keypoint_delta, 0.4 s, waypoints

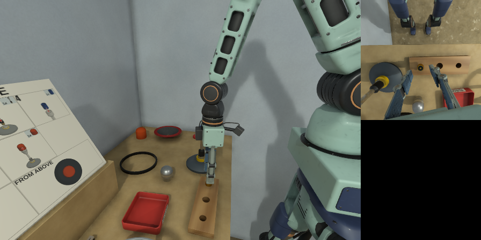R 96 379 498, -1 100 0, -3 0 -100, 54. Base. Camera 455, 0 35 94, 100 1 0

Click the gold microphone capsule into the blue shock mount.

R500526501501500493502501509 B500500500
